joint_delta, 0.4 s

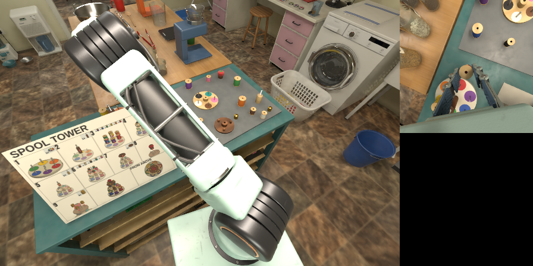R joints -35 54 -23 69 4 52 60, 668 186 126, 22 -19 -96, -64 -77 0, 35. Torso joints 429. Base. Head -18 54. Camera -11 113 696, 56 -18 -81, -30 -95 0

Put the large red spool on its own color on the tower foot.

R450543503427500545559492 B500500500
